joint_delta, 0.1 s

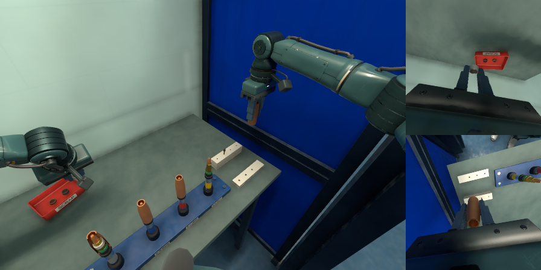R joints 92 29 -85 60 89 -96 -5, 597 -230 267, -1 0 -100, -58 82 1, 27. L joints 100 58 -119 112 -123 71 -80, 494 325 165, 39 27 -88, -59 81 -1, 19. Torso joints 509. Base. Camera 114 -9 597, 77 -9 -64, -11 -99 0

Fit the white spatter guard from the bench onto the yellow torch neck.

R500500500500500500500487 L496428528515521541541496 B500500500
